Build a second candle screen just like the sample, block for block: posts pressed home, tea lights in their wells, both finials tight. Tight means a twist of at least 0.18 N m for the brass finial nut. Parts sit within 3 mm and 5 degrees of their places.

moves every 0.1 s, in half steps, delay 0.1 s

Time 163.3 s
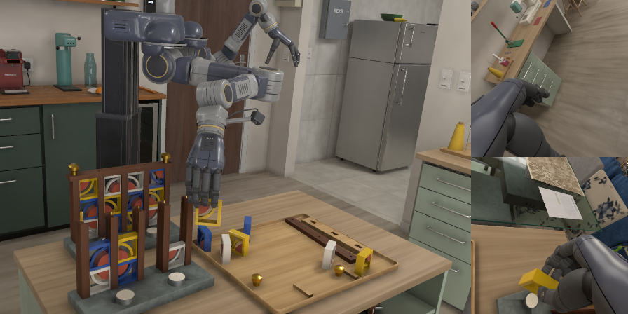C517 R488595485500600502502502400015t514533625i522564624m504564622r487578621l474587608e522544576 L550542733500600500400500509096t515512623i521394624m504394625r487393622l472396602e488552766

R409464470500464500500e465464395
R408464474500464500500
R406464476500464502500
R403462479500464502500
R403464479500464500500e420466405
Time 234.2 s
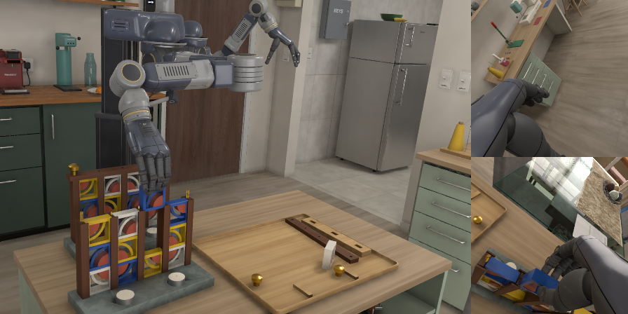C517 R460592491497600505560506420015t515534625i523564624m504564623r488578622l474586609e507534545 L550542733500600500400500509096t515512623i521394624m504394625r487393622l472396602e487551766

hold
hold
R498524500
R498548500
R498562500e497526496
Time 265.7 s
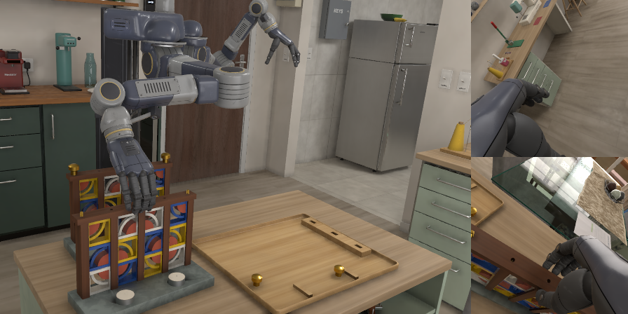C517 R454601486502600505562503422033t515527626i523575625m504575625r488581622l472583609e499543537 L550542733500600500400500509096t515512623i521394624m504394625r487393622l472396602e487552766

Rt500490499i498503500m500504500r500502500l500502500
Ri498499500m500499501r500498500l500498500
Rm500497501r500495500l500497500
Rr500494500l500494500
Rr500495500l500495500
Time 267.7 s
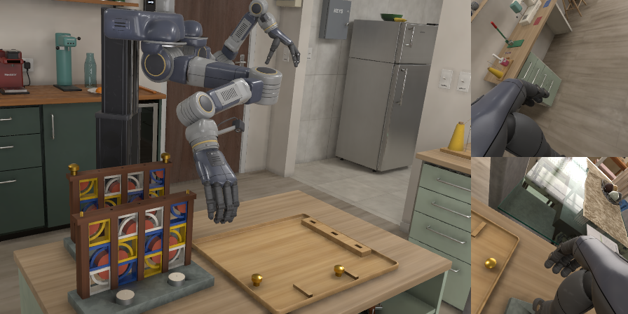C517 R502610491501600502550501413046t515516624i521577626m504578626r488578622l472580609e522548578 L550542733500600500400500509096t515512623i521394624m504394625r487393622l472396602e487552766

R556580504498506500500e500536535
R558580504498506500500e497536527
R558578504498506500500e496532523
R552568505e495528517
R537552503498502500500e496520511
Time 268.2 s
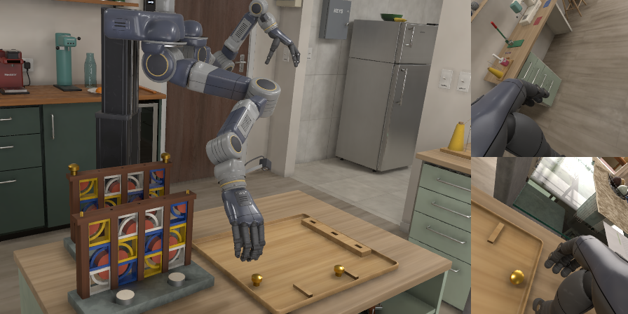C517 R516630492500600501546500411046t515516624i521577626m504578626r488578622l472580609e521556584 L550542733500600500400500509096t515512623i521394624m504394625r487393622l472396602e487552766

R521532502498502500500
R506514501
R500502500
hold
hold
hold
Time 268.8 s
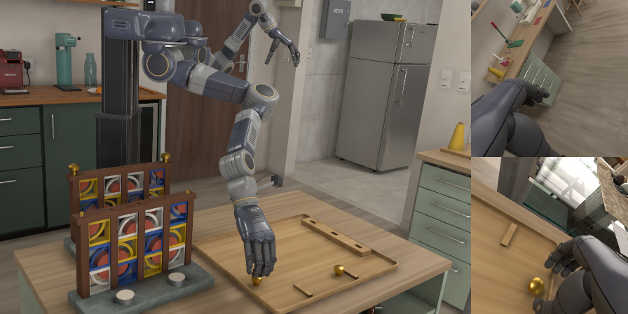C517 R522638493500600500545500411046t515516624i521577626m504578626r488578622l472580609e521559585 L550542733500600500400500509096t515512623i521394624m504394625r487393622l472396602e487552766

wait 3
Ri500501500
R498500498t500494501i499507501m500492497r500495498l500499500
Rt500485501i497517501m501477482r500480489l502486498
Rt500477500i495524499m502468463r502463466l505468485
Rt500478498m502475458r502469455l507461464
Rt501485497i497512497m502489467r502483458l504475457
Rm501498487l502490468
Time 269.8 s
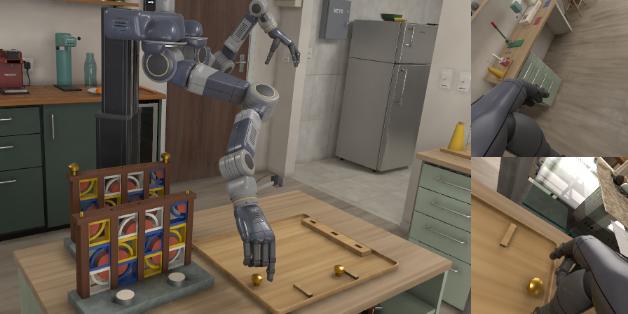C517 R522638493500600500545500411066t515492624i516602625m506544585r490541583l478542585e521559585 L550542733500600500400500509096t515512623i521394624m504394625r487393622l472396602e487552766

Rm500499494r500500491
Rt500499500m500500497r500501497l501500497
Rt500512502i500493502m500500497l500501496
Rt500517502i500489502r500500499
Rt500513501i500489501
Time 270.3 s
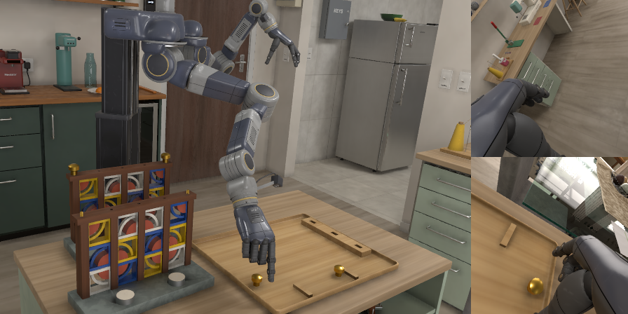C517 R522638493500600500545500411066t515492624i515602625m506543574r490541567l479539561e521559585 L550542733500600500400500509096t515512623i521394624m504394625r487393622l472396602e487552766

Rt500508500i500488500
Ri500490500
Rt500502498i500488500
Rt500508499i500489500
Rt500511500i500489500
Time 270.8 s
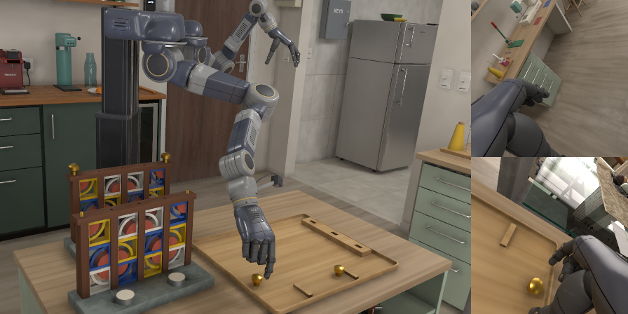C517 R522638493500600500545500411045t515504625i515585626m506543574r490540566l478539560e521559585 L550542733500600500400500509096t515512623i521394624m504394625r487393622l472396602e487552766

Rt500511500i500495500
Rt500505500i500499500
Rt500503500i500495499m500500499r500500499
Rt499500500i500498500m500501500r500500499
Rt500504500m500500501r500500499
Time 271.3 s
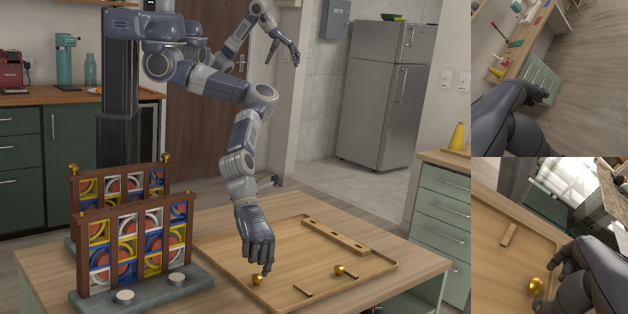C517 R522638493500600500545500411029t515516624i515576625m506543574r490540566l478539560e521559585 L550542733500600500400500509096t515512623i521394624m504394625r487393622l472396602e487552766

Rt500503500i500498500m500500501
Rt500508499i500492499m500500498r500500498l501500498
Rt500501500i500499500m500500499r500500501l501500500
Ri500502500r500500501
Rt500498500m500500501l500500501
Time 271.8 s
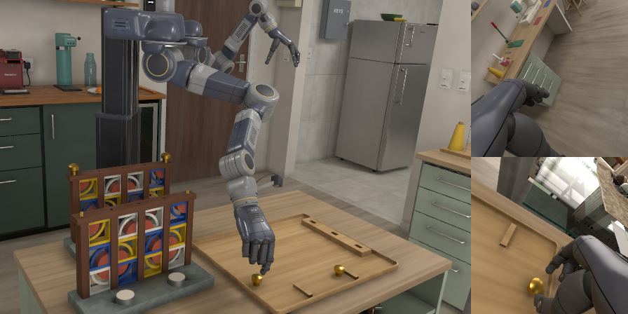C517 R522638493500600500545500411021t515521624i515570625m506544573r490540565l479539559e521559585 L550542733500600500400500509096t515512623i521394624m504394625r487393622l472396602e487552766

R496506501m500500501
R496524501
R498534500502500498500
R498532500
R498522500
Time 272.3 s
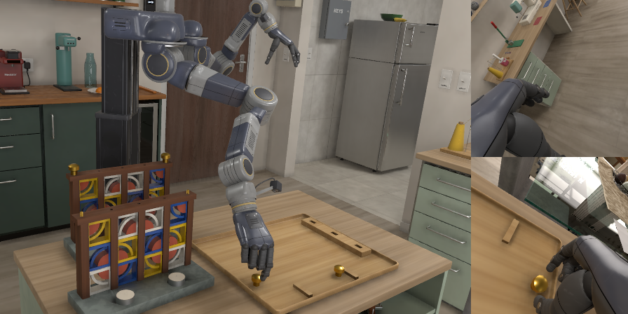C517 R522643493500600500545500411024t515519624i515573625m506544574r490540566l479539559e519562585 L550542733500600500400500509096t515512623i521394624m504394625r487393622l472396602e487552766

hold
hold
hold
Rt500505500i500496500
hold
hold
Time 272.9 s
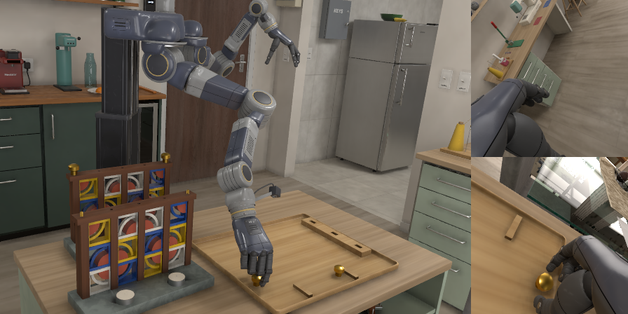C517 R522646493501600500545500411021t515521624i516572625m506544574r490540566l479539559e519564584 L550542733500600500400500509096t515512623i521394624m504394625r487393622l472396602e487552766

Rt500504500i500496500
Ri500496500
Rt500503500i500496500
Rt500503500i500496500
Rt500503500i500495500
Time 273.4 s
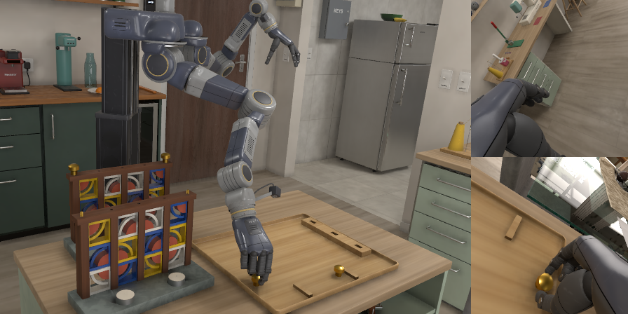C517 R522646493501600500545500411013t515527624i516567625m506544574r490540566l479539559e519564584 L550542733500600500400500509096t515512623i521394624m504394625r487393622l472396602e487552766

Rt500504500i499500500
Rt500502500i500496499
Rt501507498i501492497m500500497r500500498l500500498
Rt501508498i502489497r500500497l501500497
Rt500509497i501491497m500500497
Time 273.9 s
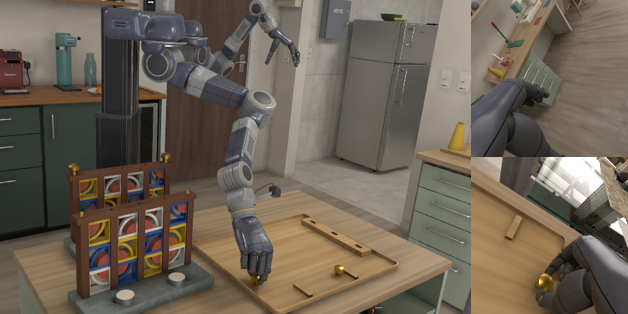C517 R522646493501600500545500411011t515528624i516564625m506544572r490540564l479539558e519564584 L550542733500600500400500509096t515512623i521394624m504394625r487393622l472396602e487552766

Rt500510498i501491498m500500497r500500497l501501497
Rm500500497r500500497
Rt501510498m500500497l500500498
Rm500500497r500500497l500500498
hold
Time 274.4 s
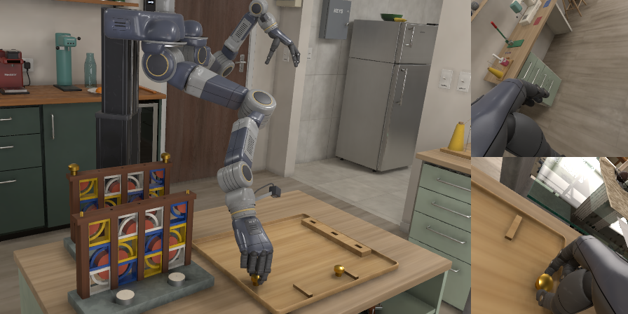C517 R522646493501600500545500411011t515528624i515565625m507544568r490540560l479540554e519564584 L550542733500600500400500509096t515512623i521394624m504394625r487393622l472396602e487552766

Rm500500497r500501497l500501498
hold
Rm500500497l500501498
Rl501499500
hold
hold
Rl501499501
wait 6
R500476500e508478501
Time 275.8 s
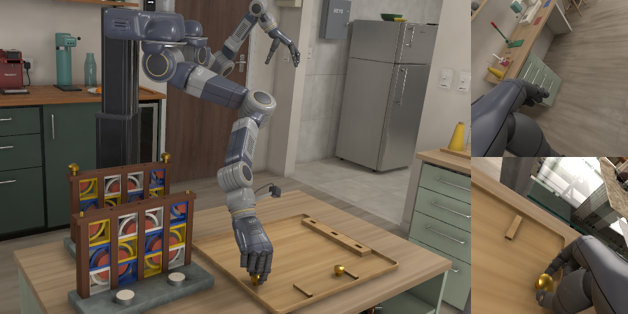C517 R522646493501600500545500411011t515528624i515565625m507544563r490541558l479539553e519564584 L550542733500600500400500509096t515512623i521394624m504394625r487393622l472396602e487552766

R498452500
R494440503
R487434504
R481428506500498500500e511458506
R473426507500496502500e511456504
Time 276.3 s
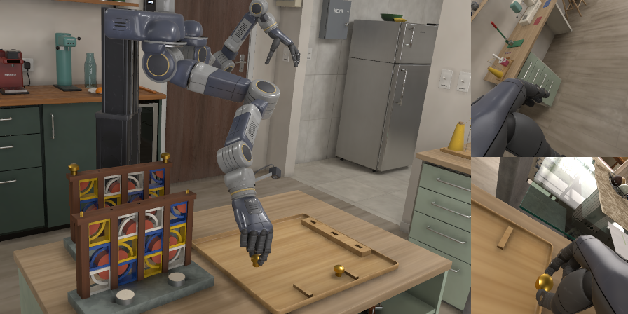C517 R520631494501600500545500411011t515528624i515565625m507544563r490541558l479539553e521557586 L550542733500600500400500509096t515512623i521394624m504394625r487393622l472396602e487552766

R461426509500494502500e509462503
R450428513500492500500e506468499
R440428515500490500500e502472487
R430432519502490500500e500474480
R426434519502490500500e499476474
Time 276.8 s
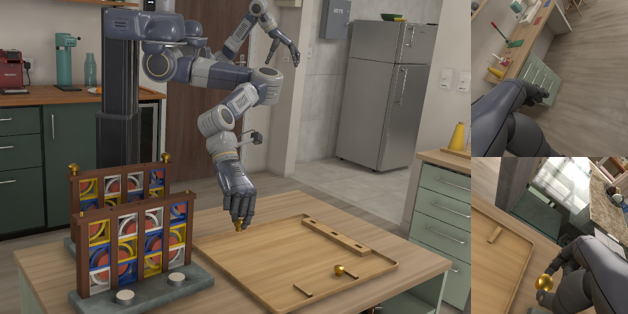C517 R505609498500600500552500414011t515528624i515565625m507544563r490541558l479539553e523546585 L550542733500600500400500509096t515512623i521394624m504394625r487393622l472396602e487552766

R426434519500490500500e496474466
R425434522500488500500e495472460
R425434522500488502500e492470455
R426436517502490502500e488468445
R430444517502490500500e481470440
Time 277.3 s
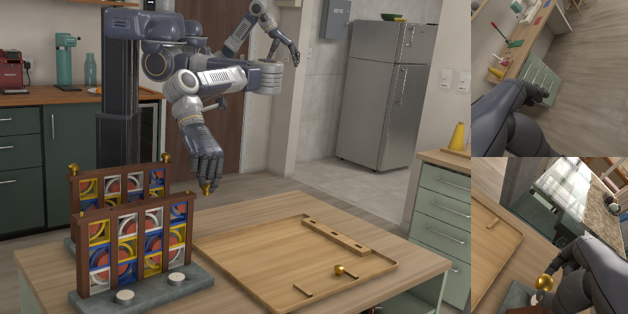C517 R485591504499600499560500420011t515529624i515565625m507544563r490541558l479539553e522538574 L550542733500600500400500509096t515512623i521394624m504394625r487393622l472396602e487552766

R449480511
R472518505500496500500
R490520500
hold
R498500500
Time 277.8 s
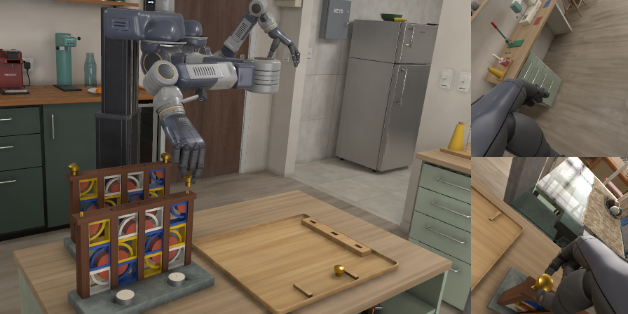C517 R479591505500600499563499423011t515529624i515565625m507544563r490541558l479539553e520537567 L550542733500600500400500509096t515512623i521394624m504394625r487393622l472396602e487552766

R496500501
hold
R496504501502500500500
R496508501
R496510501502500500500
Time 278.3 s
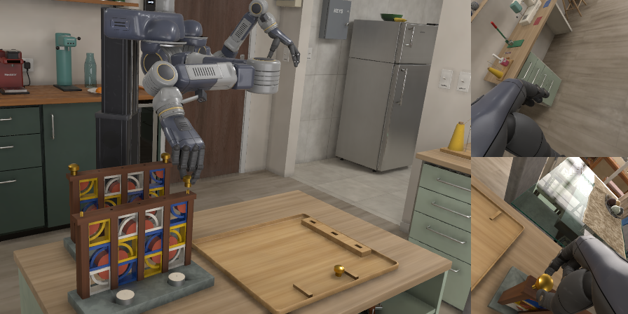C517 R478592505500600500563500423011t515529624i515565625m507544563r490541558l479539553e519538567 L550542733500600500400500509096t515512623i521394624m504394625r487393622l472396602e487552766

R498510500
R498510500
R498508500
R498508500
R498506500
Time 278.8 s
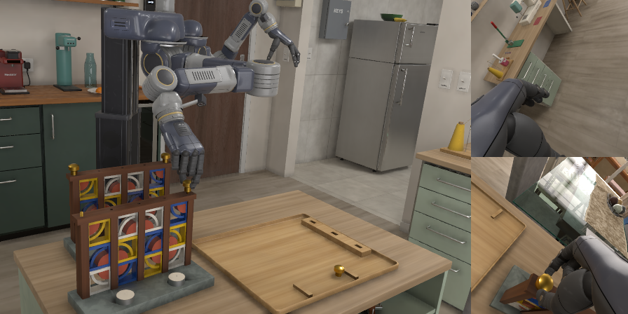C517 R478595505500600500563500423011t515529624i515565625m507544563r490541558l479539553e519540566 L550542733500600500400500509096t515512623i521394624m504394625r487393622l472396602e487551766

hold
R498498500
hold
hold
R496500501
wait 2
R496502501t500502500i500498500m500500511r500499508l499500506
Rt501507498i501493498m500500509r500500507l500500505
